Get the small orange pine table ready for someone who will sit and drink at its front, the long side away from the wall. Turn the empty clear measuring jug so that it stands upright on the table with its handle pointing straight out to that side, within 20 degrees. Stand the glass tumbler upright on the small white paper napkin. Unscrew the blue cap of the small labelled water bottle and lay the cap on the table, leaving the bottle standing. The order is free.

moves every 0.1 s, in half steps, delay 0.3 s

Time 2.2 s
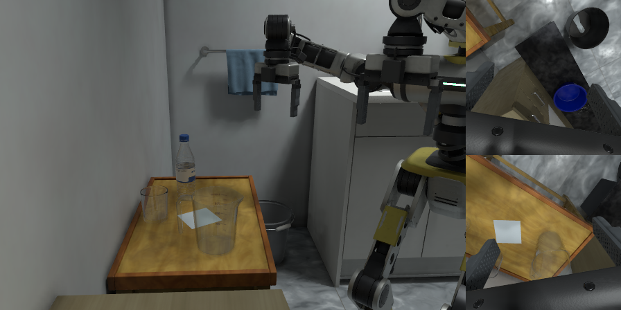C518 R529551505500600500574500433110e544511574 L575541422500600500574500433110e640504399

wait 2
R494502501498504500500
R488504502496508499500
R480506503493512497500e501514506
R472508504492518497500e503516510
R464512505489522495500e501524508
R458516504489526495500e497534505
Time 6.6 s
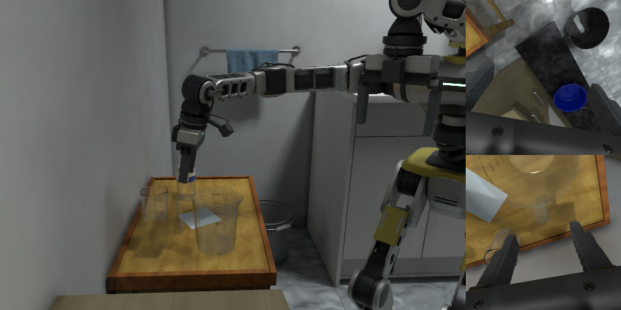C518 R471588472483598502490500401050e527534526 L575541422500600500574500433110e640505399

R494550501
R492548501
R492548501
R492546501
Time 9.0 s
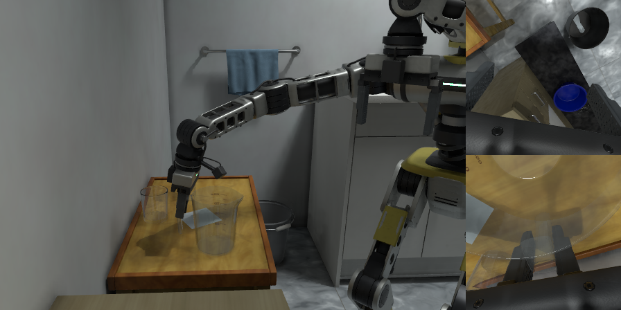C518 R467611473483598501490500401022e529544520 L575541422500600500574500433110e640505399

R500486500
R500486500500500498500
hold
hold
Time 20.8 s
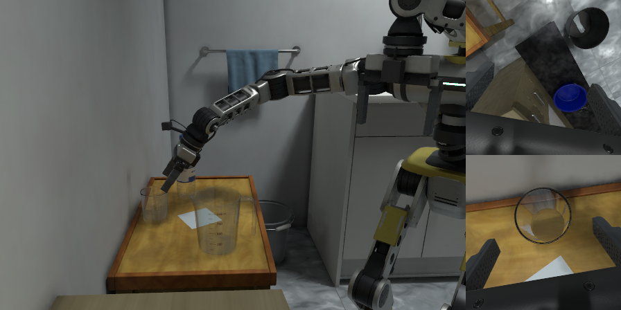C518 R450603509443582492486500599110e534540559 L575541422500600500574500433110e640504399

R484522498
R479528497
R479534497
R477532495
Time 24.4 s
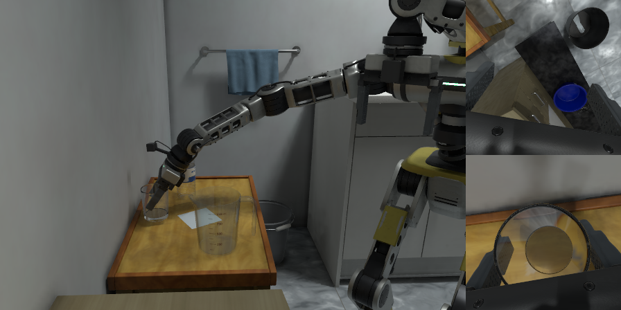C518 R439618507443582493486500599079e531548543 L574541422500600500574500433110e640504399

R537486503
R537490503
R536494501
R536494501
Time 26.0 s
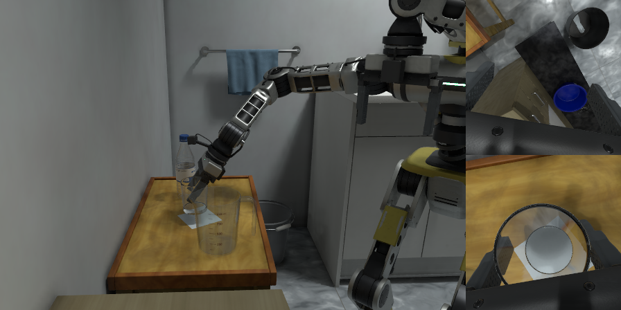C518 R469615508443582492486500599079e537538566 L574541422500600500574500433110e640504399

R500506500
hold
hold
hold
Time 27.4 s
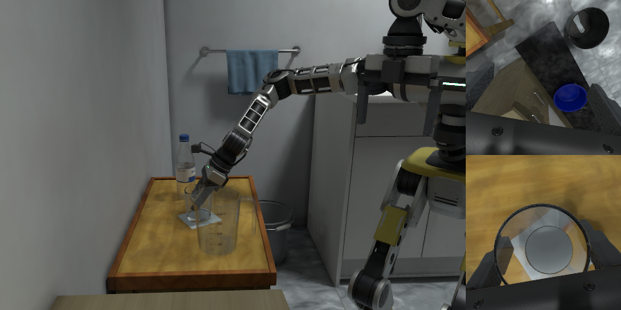C518 R471620509443582492486500599079e537540565 L574541422500600500574500433110e640504399

hold
hold
hold
hold
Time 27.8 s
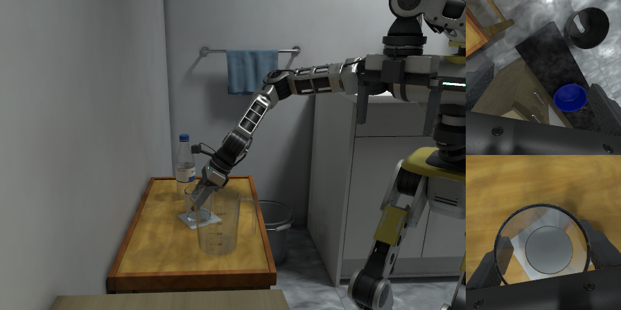C518 R471621509443582492486500599079e537540565 L574541422500600500574500433110e640504399

R500498500500500500531
R500500500
hold
hold
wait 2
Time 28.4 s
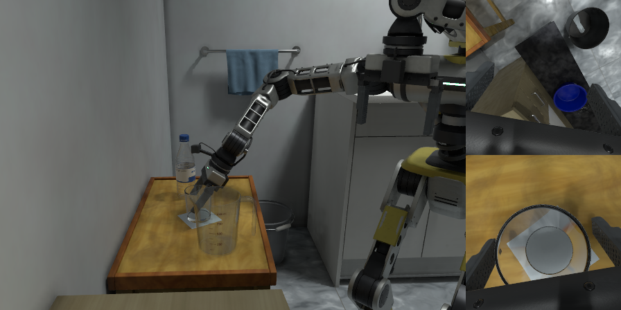C518 R470620509443582492486500599110e537540565 L575541422500600500574500433110e640504399

R504494499
R508486501
R510476503
R514472502
R517464504
R517456506
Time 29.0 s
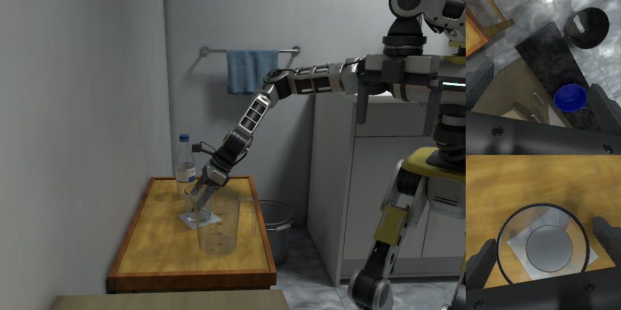C518 R471619509443582492486500599110e537540566 L575541422500600500574500433110e640504399

R515448508500500498500
R515442508499502496500
R516442510501504490500
R516444510500504486500
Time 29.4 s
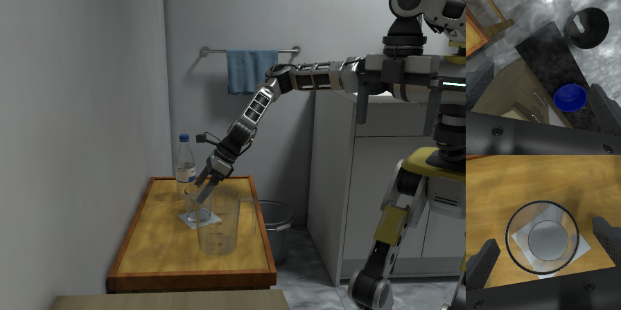C518 R475611510443582492486500599110e539536570 L575541422500600500574500433110e640504399

R512444514501506482500
R508442517501506482500
R503442522499506482500
R501444524499506482495
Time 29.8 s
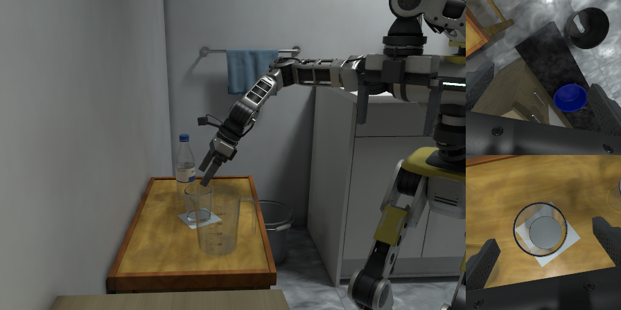C518 R478598512450586494489501599110e543530575 L575541422500600500574500433110e640504399

R498446529501506482500
R494450529501506482494
R490454532501506482500
R487456534502506484494
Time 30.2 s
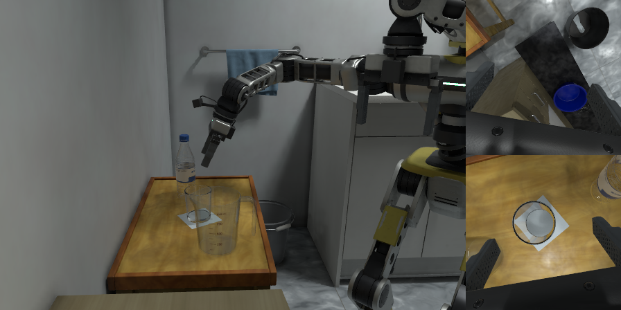C518 R479585517462592496494502600105e544528576 L575541422500600500574500433110e640504399

R483458539500506484500
R482462543499506482494
R480470545501506482500
R476478546502506484494
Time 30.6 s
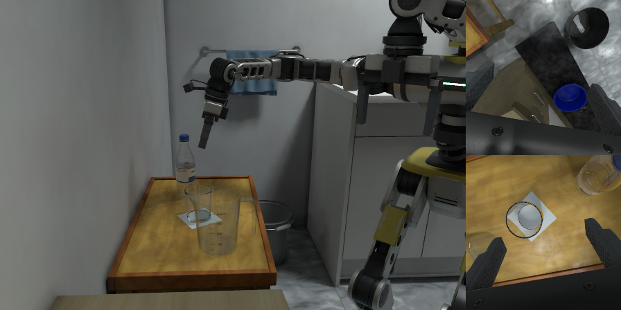C518 R477575524474596498498501600094e543528575 L575541422500600500574500433110e640504399

R473486548502506484500
R469494551502506484494
R473502548502506484500
R476510544502506486494
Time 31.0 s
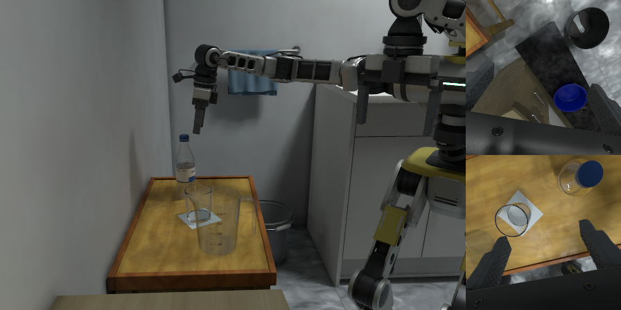C518 R473569533485599499502502600082e540529572 L575541422500600500574500433110e640504399

R479512537501504492500
R482512529501502496494
R485510522
R490508514502500500497
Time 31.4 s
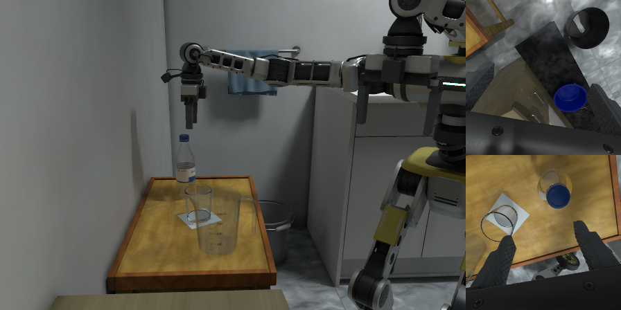C518 R467569543498600500506501600070e536531564 L575541422500600500574500433110e640504399

R495504509
hold
hold
hold
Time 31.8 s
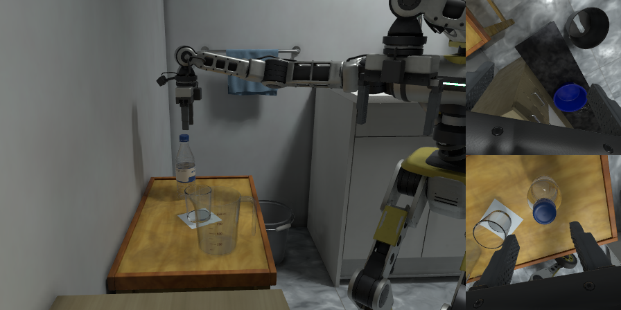C518 R464572548500600500507500600061e534531560 L575541422500600500574500433110e640504399

R496504501
R492510501500500500494
R490516501
R490520501
R490522503500500500495
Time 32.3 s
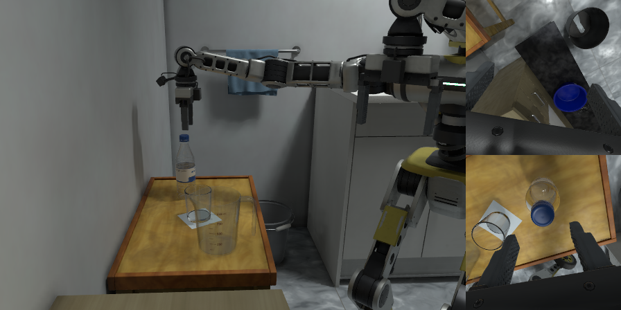C518 R463572548500600500507500600061e533531559 L575541422500600500574500433110e640504399

R492522503
R494522501500500500497
R496522501500500500494
R496520501
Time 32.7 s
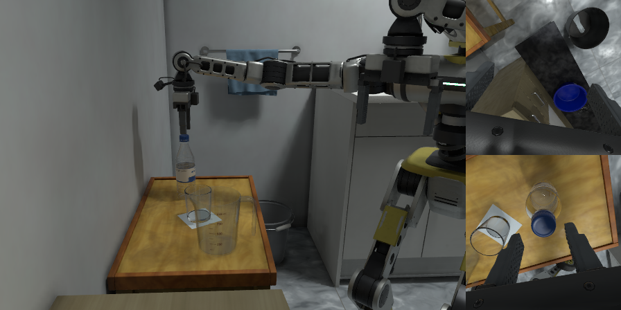C518 R462576549500600500507500600050e532532557 L575541422500600500574500433110e640504399

R498514500
R500508500
hold
hold
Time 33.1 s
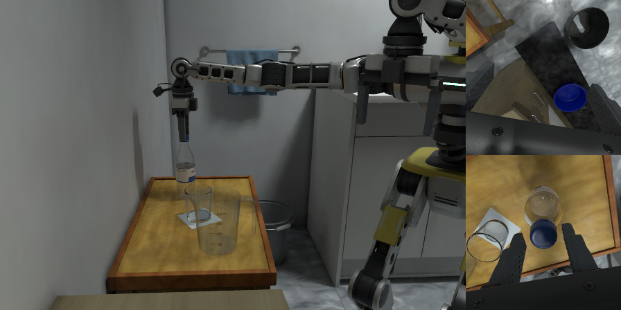C518 R461581549500600500507500600044e532533556 L575541422500600500574500433110e640504399

hold
R500498500500500500493
hold
hold
hold
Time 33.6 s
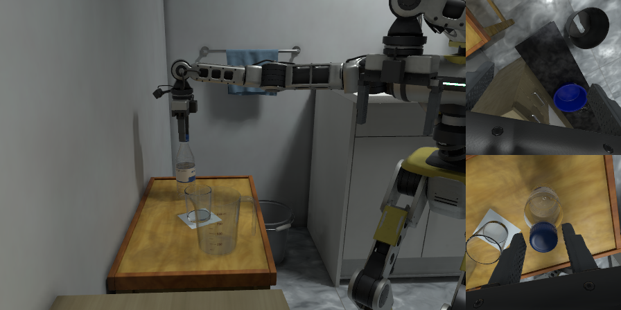C518 R461582549500600500507500600044e532533556 L575541422500600500574500433110e640504399

R498500500500500500463
hold
hold
hold
